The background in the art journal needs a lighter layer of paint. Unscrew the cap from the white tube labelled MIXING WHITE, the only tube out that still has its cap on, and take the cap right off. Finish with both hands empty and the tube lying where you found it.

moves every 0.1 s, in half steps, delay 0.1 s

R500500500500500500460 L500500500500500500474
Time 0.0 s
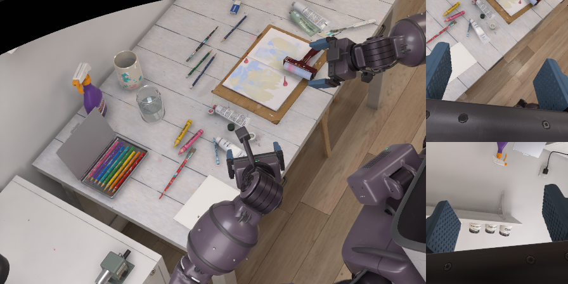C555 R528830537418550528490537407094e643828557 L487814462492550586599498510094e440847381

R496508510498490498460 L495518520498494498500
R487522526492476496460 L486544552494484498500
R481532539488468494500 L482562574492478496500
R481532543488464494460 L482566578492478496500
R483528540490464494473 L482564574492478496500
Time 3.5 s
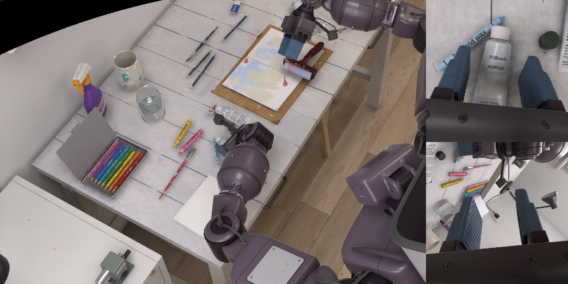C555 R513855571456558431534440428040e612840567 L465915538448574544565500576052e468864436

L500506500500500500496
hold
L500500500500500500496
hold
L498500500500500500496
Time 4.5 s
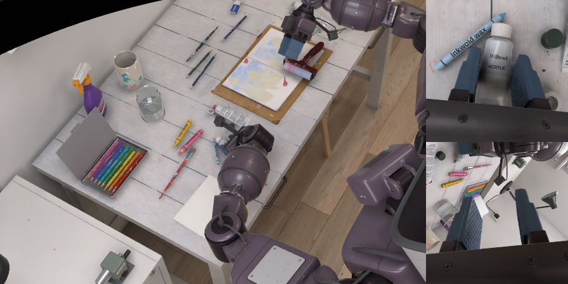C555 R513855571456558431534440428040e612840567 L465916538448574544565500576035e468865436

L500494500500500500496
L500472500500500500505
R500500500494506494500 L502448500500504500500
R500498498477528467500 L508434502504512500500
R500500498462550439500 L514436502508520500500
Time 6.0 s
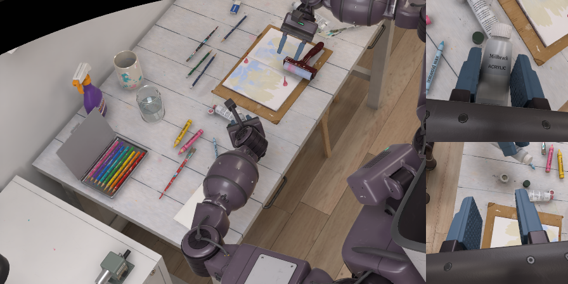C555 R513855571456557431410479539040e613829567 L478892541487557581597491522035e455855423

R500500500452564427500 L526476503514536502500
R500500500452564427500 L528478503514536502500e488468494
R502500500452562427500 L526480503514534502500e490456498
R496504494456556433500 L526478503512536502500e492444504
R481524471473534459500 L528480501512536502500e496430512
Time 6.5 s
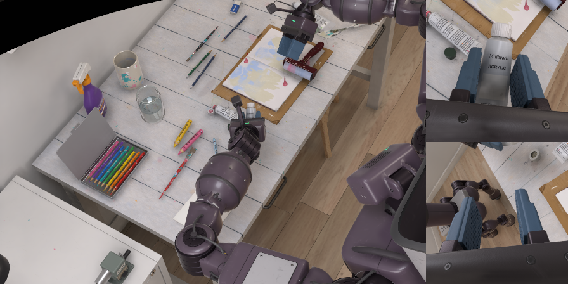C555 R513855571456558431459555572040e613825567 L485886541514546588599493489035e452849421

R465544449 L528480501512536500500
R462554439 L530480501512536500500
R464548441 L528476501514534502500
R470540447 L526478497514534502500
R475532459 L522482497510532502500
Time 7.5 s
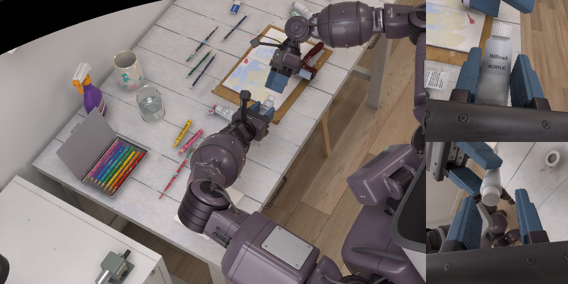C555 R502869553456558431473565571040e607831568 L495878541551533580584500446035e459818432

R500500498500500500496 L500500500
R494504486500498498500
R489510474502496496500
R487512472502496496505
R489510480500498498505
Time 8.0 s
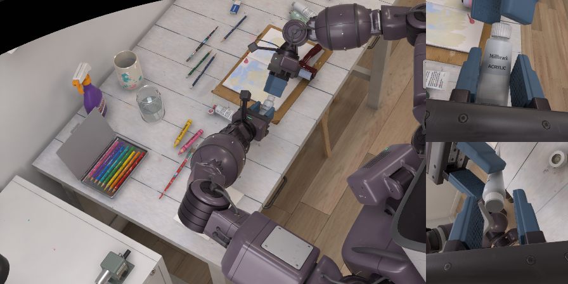C555 R501871549458559431472564571034e605832568 L495878541551533580584500446035e459818432

R492508488500500500505
R496506494500500500505
R498504496500500500505
R500502500500500500505
R500500500500500500505
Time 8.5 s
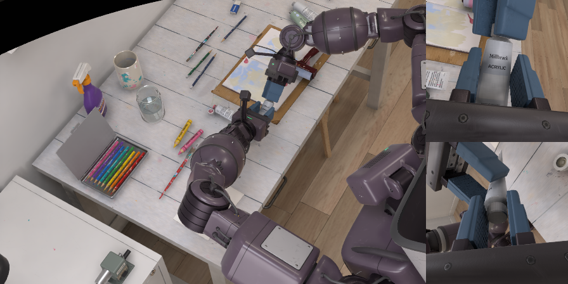C555 R499873547459559431472565571021e603833568 L495878541550533580584500446035e459818432

R500500500500500500505
hold
hold
R500500500504496506500
R500500500519474533500
R500500500536448559500e502510500
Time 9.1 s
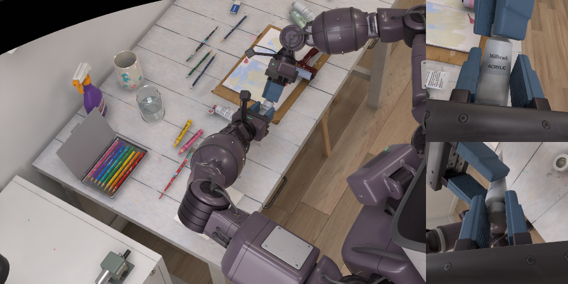C555 R499873547459559431471563571020e603833568 L495878541550533580584500446035e459818432

R500500502546436573500
R500500502546434577500
R500500502546434577500
R500500502548434575500
R500500500548434575500
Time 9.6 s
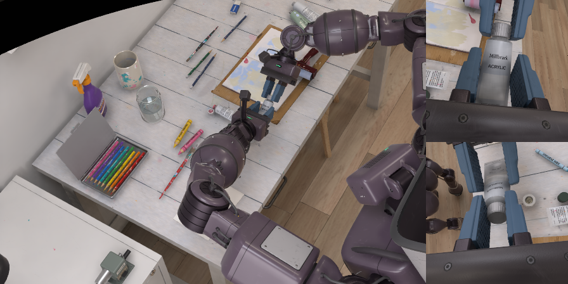C555 R499872547458558430413498550020e604838568 L494878541550534580585500447035e459818431

R500500502548434577500
R500500502548434577500 L504500498500504500500
R498500502548434577500
R498500502548434575500
R498500502548434575500
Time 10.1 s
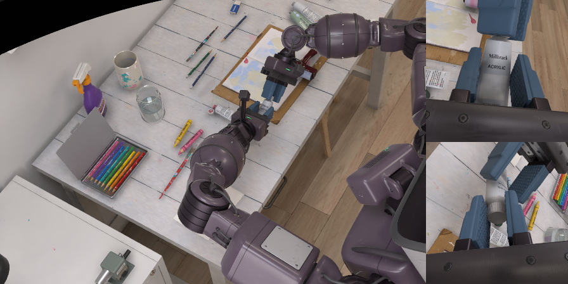C555 R499872547458559431439425473020e605847568 L494878541550533580585499447035e459818432

R498500502548434577500
R498500502548432577500
R498500502548434577500
R498500500548434577500
R500500500548434577500
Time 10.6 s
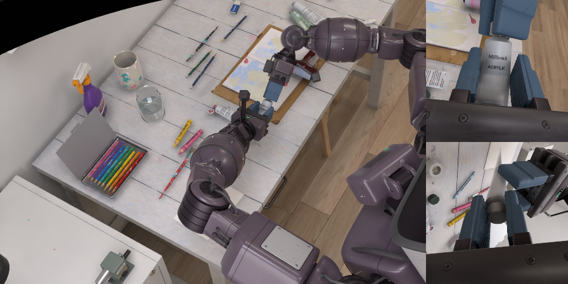C555 R499873547459559431528436429020e604856566 L494878541550533580585500447035e459818432

R498498500546434575500
R498500500546434575500
R498500500548434577500
R498500500548434579500 L502500500
R498498500548434577500
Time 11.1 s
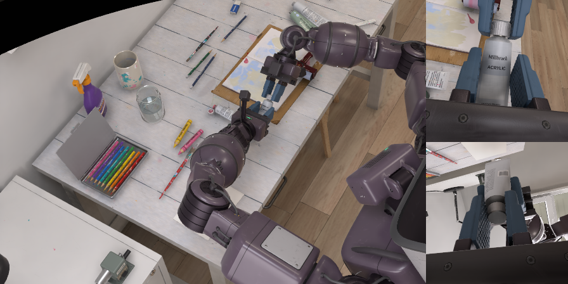C555 R500872547459559431589509455020e602866564 L495878541551533579584500446035e459818432

R498500498548434577500
R498500498546434577500
R500500498546434577500
R500500498544440573514
R500500498527462547510
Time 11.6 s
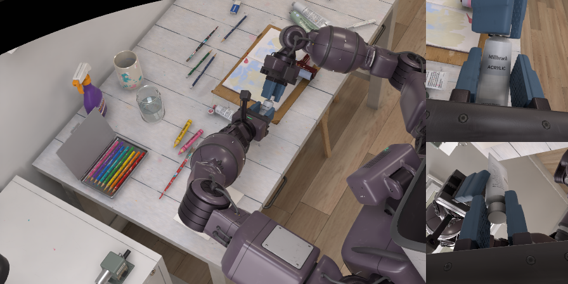C555 R499872547459559431563574526020e598874560 L495878541551534579584500445035e459817432

R500500498510486516500
hold
hold
hold
hold
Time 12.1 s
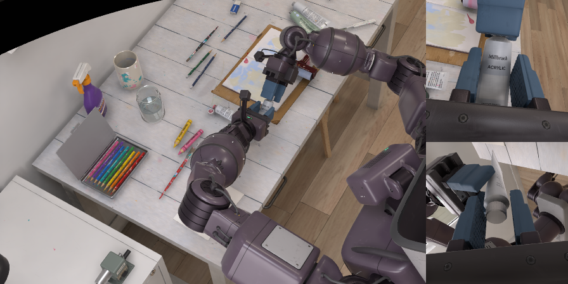C555 R500872547459559431548579538030e598875560 L495878541551533579584500446035e459818432

hold
R500500500481526469500 L500500500500500500509
R500500500464552441500
R500498502456562429500e514464512
R500498500456562429500
R500500500456562427500
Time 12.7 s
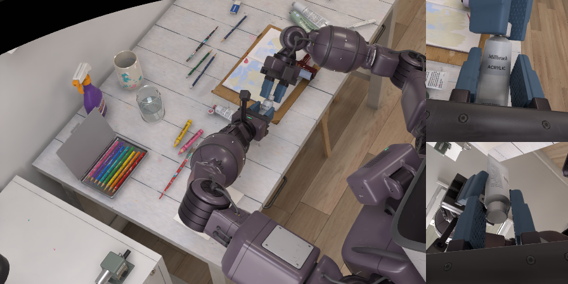C555 R499872547458559431587549489030e601868562 L495878541551533579584500446035e459817432

R500502500454562427500
R500500502456562429500
R502498502456562429500
R502498500456562429500
R500502500456562427500
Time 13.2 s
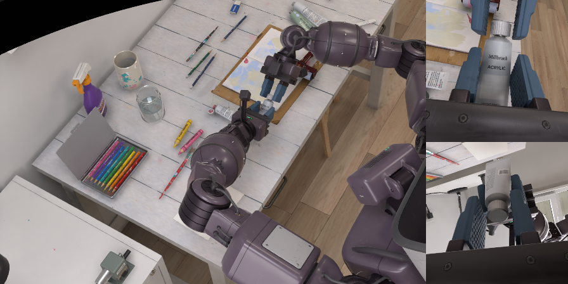C555 R500872547459559431571473435030e603860565 L495878541551533579584500446035e459817432

R498500500456562427500
R500500500456562429500
R502498500456562429500
R500500502456564427500
R500500500456562427500
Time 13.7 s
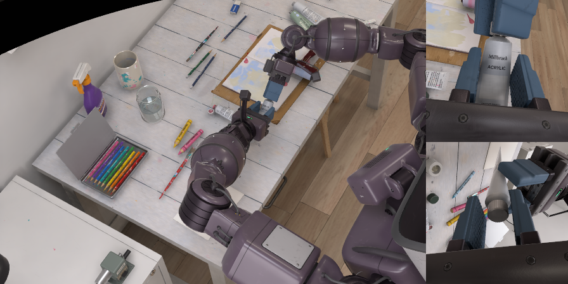C555 R500872547459559430501424435030e604854566 L495878541551533579584500446035e459817432

R500500500456562429500
R500500500456562429500
R500498500456562427500
R500500500456562427500
R500500502456562427500
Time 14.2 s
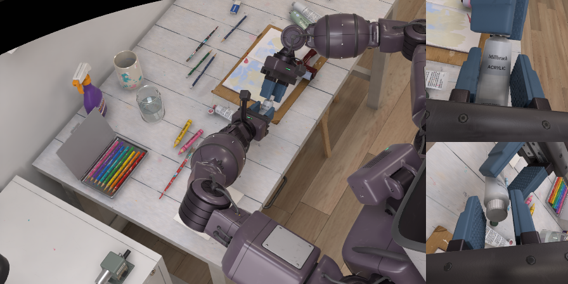C555 R499872547459559431420440496030e604844568 L495878541551533579584500446035e459817432

R500500500456562429500
R500500500460558433500
R502500500475538457500
hold
R500500500498502498500
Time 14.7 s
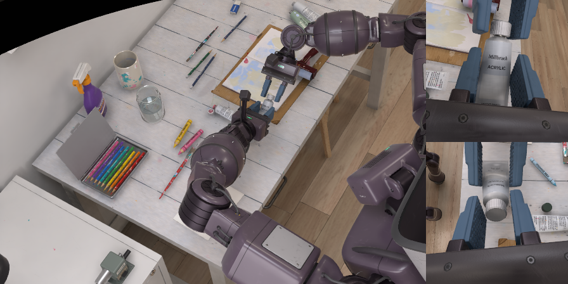C555 R500872547459559431410486542030e604839568 L495878541551533579584500446035e459817432

hold
R500500500500500500497
R500498500
hold
hold
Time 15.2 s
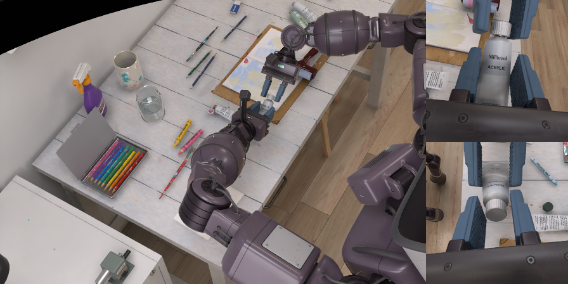C555 R499872547459559431410487542028e604839568 L495878541551533579584500446035e459817432

R500500500500498500497
hold
R500500500500500500497
hold
R500500500500500500497
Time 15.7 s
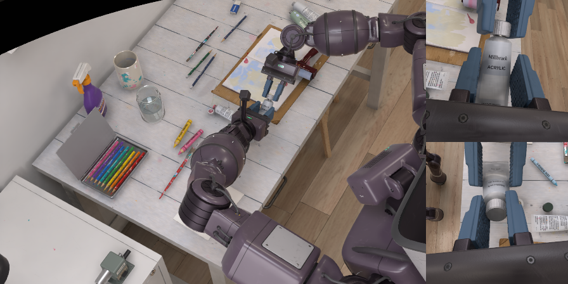C555 R499872547459559431410487542021e604839568 L495878541551533579584500446035e459817432

hold
R500500500504496506500
R500500500519474533500
R500500500536448561500e502514500
R500502500546436573500
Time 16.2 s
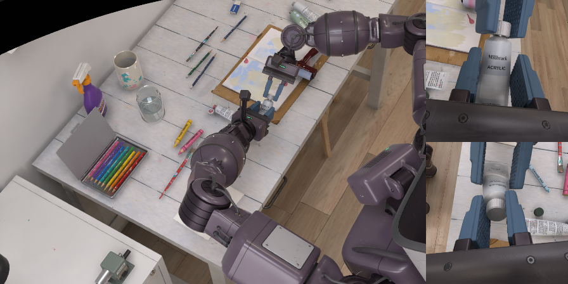C555 R500872547459559430410461520021e604841568 L495878541551533579584500446035e459817432

R498500500548434575500
R500498500546434577500
R502500500546434577500
R500502500548434577500
R500502500548434577500
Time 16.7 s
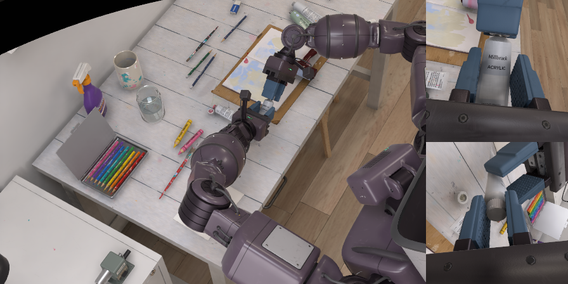C555 R500872547459559431467419451021e604849567 L495878541551534579584500446035e459818432

R500500500546434577500
R500500500548434575500
R500502500548434577500
R500502500546434577500
R500502500546434575500
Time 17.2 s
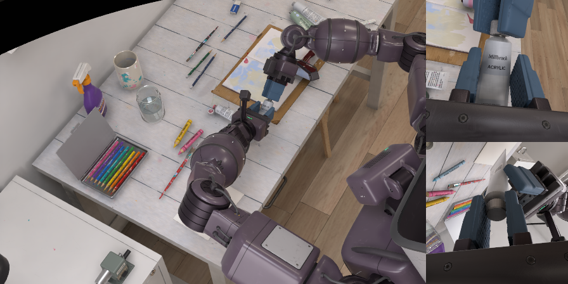C555 R500872547459559430557457430021e603858566 L495878541551534579584500446035e459818432

R500500500548434575500
R500500500548434577500
R500500500548434577500
R500500500546434577500
R498498500546434577500
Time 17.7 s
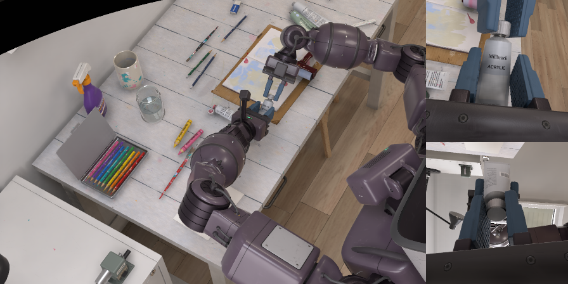C555 R500872548459559431591530472021e602866564 L495878541551533579584500446035e459818432

R500498502548434577500
R500498502548434577500
R500498502546434577500
R500500502544440571500
R500500500527462545500
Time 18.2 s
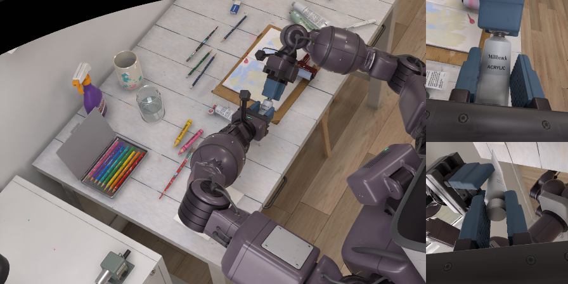C555 R500872548459559430543580542020e598874560 L494878541551533580584500446035e459818432

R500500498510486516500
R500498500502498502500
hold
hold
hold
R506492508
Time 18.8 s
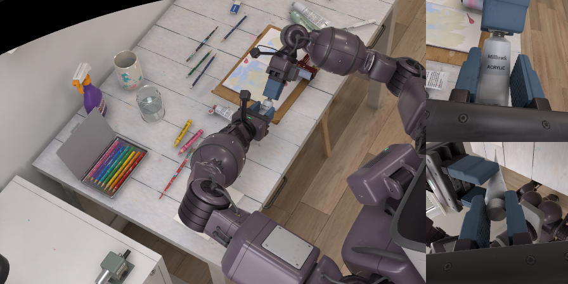C555 R500872548459559431527581553020e598876560 L495878541551533579584500446035e459818432

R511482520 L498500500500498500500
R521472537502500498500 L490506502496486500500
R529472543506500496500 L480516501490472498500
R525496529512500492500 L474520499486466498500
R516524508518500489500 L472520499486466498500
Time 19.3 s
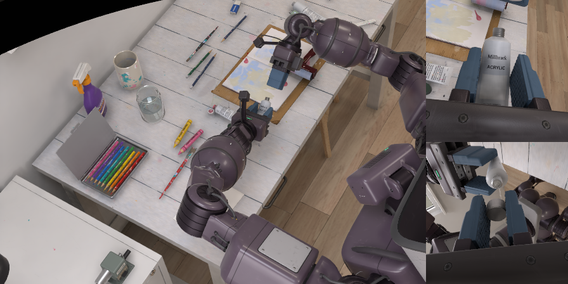C555 R504867555459561432528579554021e600872561 L493880542543536583589498455035e457822429

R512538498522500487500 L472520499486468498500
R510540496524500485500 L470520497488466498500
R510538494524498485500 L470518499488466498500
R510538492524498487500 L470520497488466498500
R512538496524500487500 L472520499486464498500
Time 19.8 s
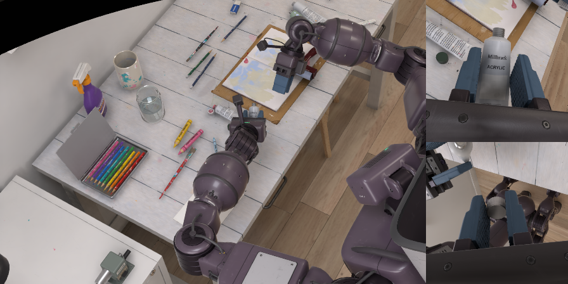C555 R508876555469579448537561570021e603867563 L485886541515548587599491488035e452852420

R512540496524500485500 L474522497486464498500e514534504
R510538496522500485500 L474520497488466498500e514522510
R510538496522500487500 L474520497488466498500e512518512
R510540494524500487500 L476524497486466498500
R510538496524500487500 L476522497486466498500
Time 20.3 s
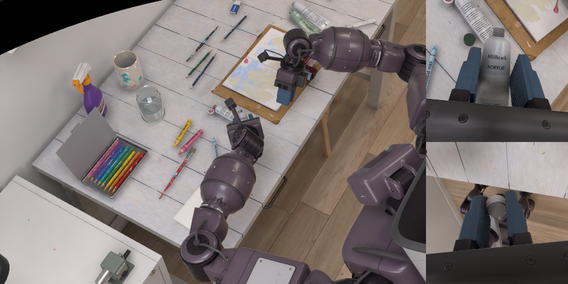C555 R511887554480592467544539581021e604865564 L478892540489558581597490521035e456859422

R510534496524500487500 L476520495486466498500
R512536494522500485500 L476520495486466498500
R510540496522500485500 L474522495486466500500
R510540496522500487500 L476522495486468500500
R510548496522500487500 L478520495486468498500
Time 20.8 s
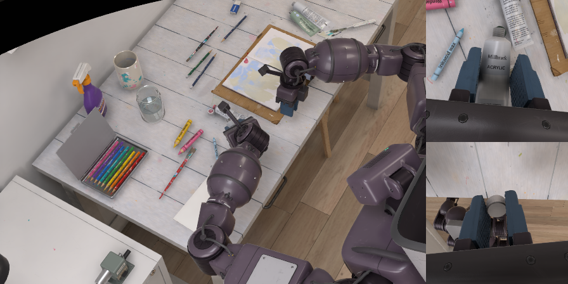C555 R513896553492599486547516587021e603864564 L472897539468567567587492549035e459861426

R510558494520498489500 L478520493486466498500
R506562496512498492500 L478536493486468498500
R502556500 L482548495488472498500
R500546500 L490554498
R500534498 L496550500498494500500e514516506
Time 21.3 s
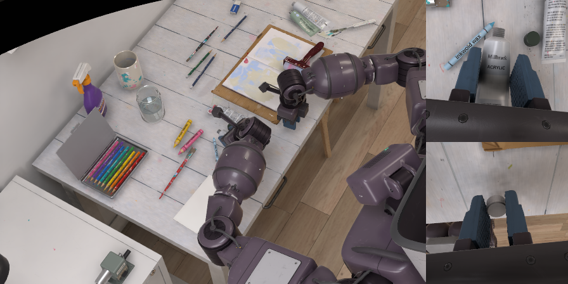C555 R515912553500600500547500588021e601869562 L465907538452575546568498574035e466864434

R500524500 L498542498
R502518502 L500528500
R502514500 L502518500
R502512500
hold
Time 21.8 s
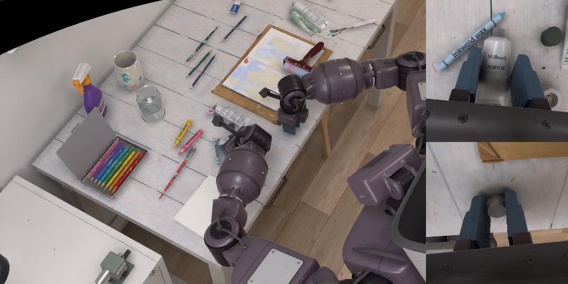C555 R515916552499600500547500588021e601871562 L465915538452575545567499574035e468867434

hold
hold
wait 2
L498496502
hold
hold
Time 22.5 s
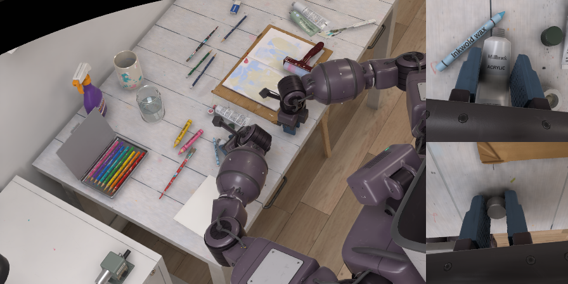C555 R515916552500600500547500588021e601871562 L465915538452575545567499574035e468867434

hold
R500500500500500500500
hold
hold
hold
R500502500500500500520 L500500500500500500514
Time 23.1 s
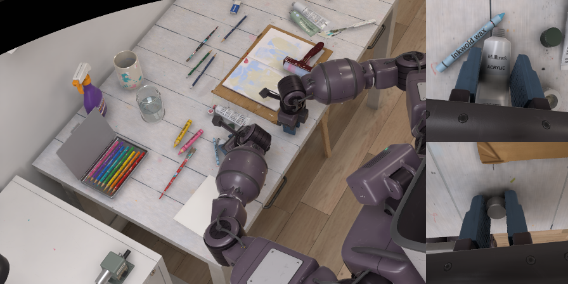C555 R515916553499600500547500588020e601871562 L465915538452575545567499574035e468867434

hold
hold
hold
hold
R500500500
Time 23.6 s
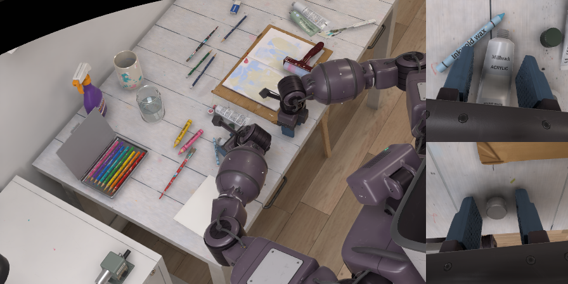C555 R515917553499600500547500588040e601871562 L465915538452575545567499574049e468867434

R500494500 L502494500
R500478500 L502474500
R502458500500502500540 L500450500500500500540
R502438500500502498540 L500432498500500500540
R500426500500500498540 L504424494500500500540
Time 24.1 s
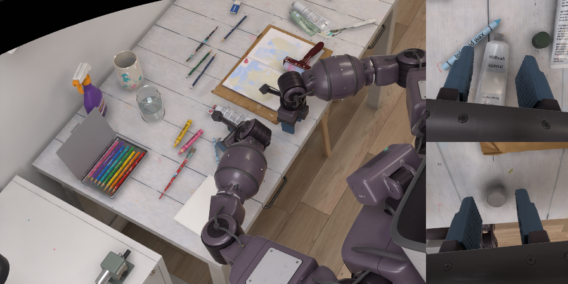C555 R515910553500600500548500588042e601868563 L465907538452575545567499574049e466864434

R498420500500500500540 L510422490500500500540
R500420500500500500531 L518422485500500500537
R498420500 L521422483
R498432500 L518436485
R500464502 L508466492
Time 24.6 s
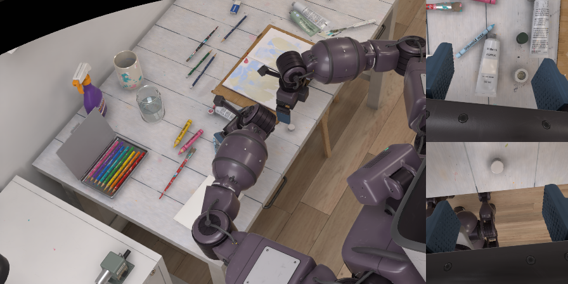C555 R515887552500600500548500588094e599857566 L470885534452575545567498574094e461853433

R500492502e500488502 L502492498
hold
R500498500
hold
hold
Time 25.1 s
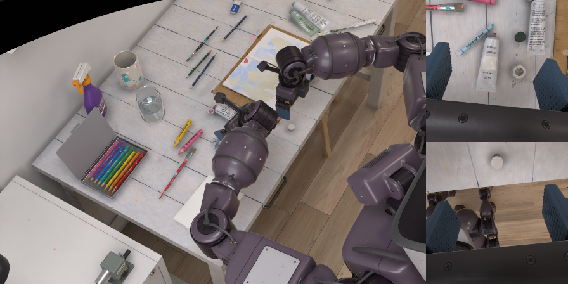C555 R515886552500600500548500588094e599856566 L470884534452575545567499574094e461852433

L500502500
hold
hold
hold
hold
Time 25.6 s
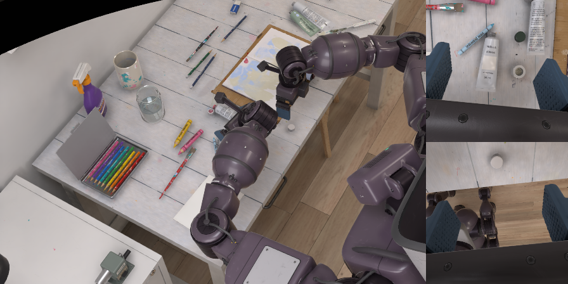C555 R515886552500600500548500588094e599856566 L470884534452575545567499574094e461852433

L500502500
hold
hold
hold
hold
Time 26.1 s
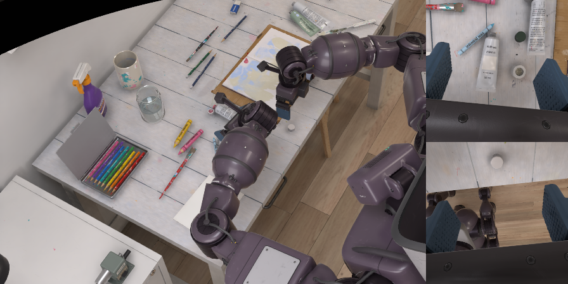C555 R515886552500600500548500588094e599856566 L470884534452575545567499574094e461852432

done
